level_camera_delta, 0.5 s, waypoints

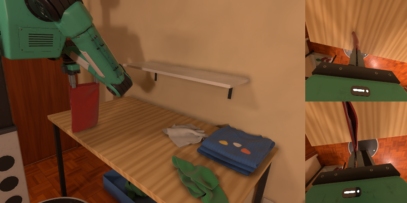R -426 288 1090, 4 100 3, 77 -1 -64, 4. L -328 285 1214, -4 100 -5, 77 0 -64, 3. Base. Camera 584, 1 32 95, 100 -4 0

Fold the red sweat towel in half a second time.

R517497495500501500497 L519498492501501500498 B500500500
